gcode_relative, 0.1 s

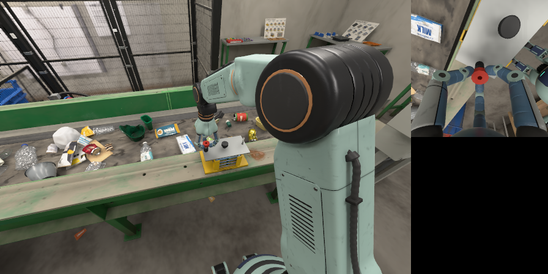R 487 91 144, 0 0 -100, -100 -1 0, 24, tips 0 -20 145, 18 10 146, -17 10 146. Base. Camera 51 193 639, 69 -16 -71, -22 -97 0

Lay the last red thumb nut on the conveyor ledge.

G91 G1 X0.1 Y5.1 Z7.2 A0.0 B0.1 C-2.5 S9.5
